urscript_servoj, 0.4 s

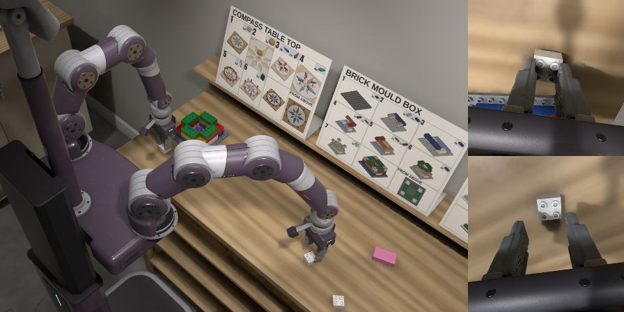R joints 43 46 27 72 0 36 -26, 400 -507 73, 0 -1 -100, 29 96 0, 44. L joints -5 29 45 94 -2 12 1, 394 161 41, 1 1 -100, 9 100 1, 25. Torso joints 808. Base. Camera -408 -893 1448, 49 44 -75, 68 -73 2
servoj([0.7522, 0.8005, 0.4654, 1.2491, -0.0041, 0.6197, -0.4504]) # right
rq_move(134) # right
servoj([-0.0859, 0.5023, 0.7856, 1.6326, -0.0316, 0.2132, 0.0226]) # left
rq_move(187) # left
set_torso([0.808])
set_base([0.000, 0.000, 0.0000])

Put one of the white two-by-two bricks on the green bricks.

servoj([-0.0871, 0.4965, 0.7815, 1.6350, -0.0303, 0.2221, 0.0224]) # left
rq_move(197) # left
